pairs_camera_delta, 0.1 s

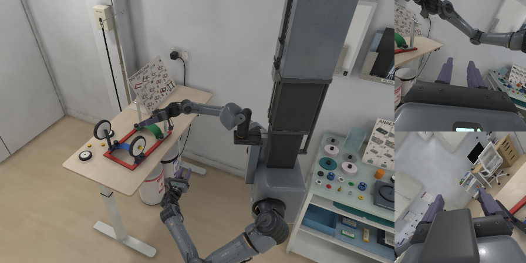R -292 -41 1616, -74 42 -52, -55 6 83, 85. L -61 206 1544, 36 -69 63, 91 9 -42, 36. Base. Camera 2228, -1 -75 -66

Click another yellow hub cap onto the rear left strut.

R: position x=-8 y=+4 z=+19 rotation rx=+12.0 ry=-7.4 rz=-1.5 grip=+3 | L: position x=+0 y=+0 z=+0 rotation rx=+0.0 ry=+0.0 rz=+0.1 | base forward=+0 left=+0 turn_left=+0.0
